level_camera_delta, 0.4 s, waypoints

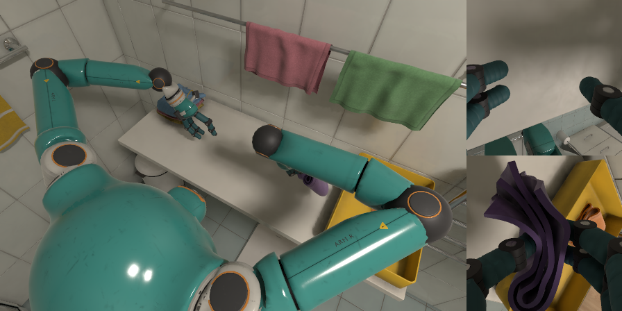R 205 631 439, 59 77 23, 75 -63 19, 7, tips 0 -12 144, 12 12 146, -12 13 146. L -112 692 634, 53 83 -20, 70 -55 -45, 59, tips 0 39 145, 12 -38 147, -12 -37 147. Base. Camera 1667, -2 79 61, 100 2 0

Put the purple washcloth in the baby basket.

R599498428499552500493t500514494i500489495m500489496 L500500500500500500501t500500500i500500500m500500500 B500500500
